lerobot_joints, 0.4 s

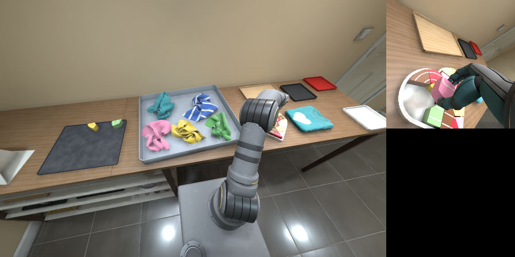R joints 20 40 -33 83 26 27 -5, 475 -394 114, -1 0 -100, 59 -81 -1, 36, tips 13 14 104, 17 62 106, 3 63 105. Torso joints 563. Base. Head -10 52. Camera 14 145 679, 61 -11 -79, -17 -98 0
{"j1.pos": 19.5, "j2.pos": 40.2, "j3.pos": -32.7, "j4.pos": 83.4, "j5.pos": 26.0, "j6.pos": 26.7, "j7.pos": -5.1, "grip.pos": 45, "thumb_x.pos": 12.5, "thumb_y.pos": 13.9, "thumb_z.pos": 104.5, "index_x.pos": 17.4, "index_y.pos": 61.9, "index_z.pos": 105.6, "middle_x.pos": 3.4, "middle_y.pos": 62.8, "middle_z.pos": 105.4, "t1.pos": 563.2, "forward.pos": 0.0, "left.pos": 0.0, "turn_left.pos": 0.0, "pan.pos": -10.1, "tilt.pos": 51.9}

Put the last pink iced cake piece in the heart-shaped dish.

{"j1.pos": 21.3, "j2.pos": 44.1, "j3.pos": -30.3, "j4.pos": 84.5, "j5.pos": 27.7, "j6.pos": 21.2, "j7.pos": -5.8, "grip.pos": 26, "thumb_x.pos": 12.4, "thumb_y.pos": 19.7, "thumb_z.pos": 103.7, "index_x.pos": 17.3, "index_y.pos": 59.4, "index_z.pos": 105.0, "middle_x.pos": 3.4, "middle_y.pos": 60.3, "middle_z.pos": 105.1, "t1.pos": 563.2, "forward.pos": 0.0, "left.pos": 0.0, "turn_left.pos": 0.0, "pan.pos": -10.1, "tilt.pos": 51.9}
